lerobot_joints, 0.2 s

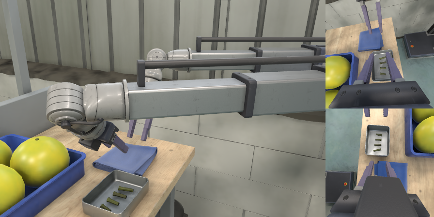R joints -29 163 186 28 -74 -63, 711 319 1037, 2 52 -85, 100 -4 0, 36. L joints 36 173 200 41 -111 60, 694 456 1073, 7 -71 -70, -100 -1 -10, 35. Torso joints 752. Camera 349 963 1402, 37 -86 -35, -92 -40 1
{"right_j1.pos": -29.0, "right_j2.pos": 163.1, "right_j3.pos": 186.2, "right_j4.pos": 27.7, "right_j5.pos": -74.3, "right_j6.pos": -62.8, "right_grip.pos": 45, "left_j1.pos": 35.9, "left_j2.pos": 172.9, "left_j3.pos": 199.9, "left_j4.pos": 41.2, "left_j5.pos": -110.8, "left_j6.pos": 60.0, "left_grip.pos": 44, "t1.pos": 751.6}

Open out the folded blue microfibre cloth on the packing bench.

{"right_j1.pos": -29.1, "right_j2.pos": 163.1, "right_j3.pos": 186.3, "right_j4.pos": 27.6, "right_j5.pos": -74.3, "right_j6.pos": -62.8, "right_grip.pos": 45, "left_j1.pos": 35.9, "left_j2.pos": 172.8, "left_j3.pos": 199.8, "left_j4.pos": 41.2, "left_j5.pos": -110.8, "left_j6.pos": 60.0, "left_grip.pos": 44, "t1.pos": 723.9}
